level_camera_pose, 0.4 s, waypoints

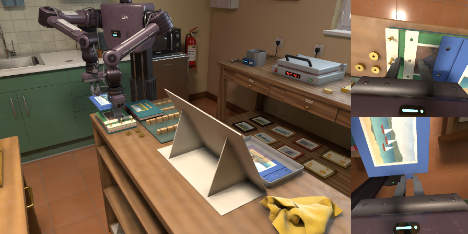R -443 511 1368, 0 100 0, -85 0 -53, 16. L -281 551 1155, 0 100 0, -53 0 85, 43. Base. Camera 603, 0 43 90, 100 0 0
R389628592500600500415500447016 L430638539500600500447500585043 B500500500

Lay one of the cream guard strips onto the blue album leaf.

R389628592500600500415500447007 L430640539500600500447500585038
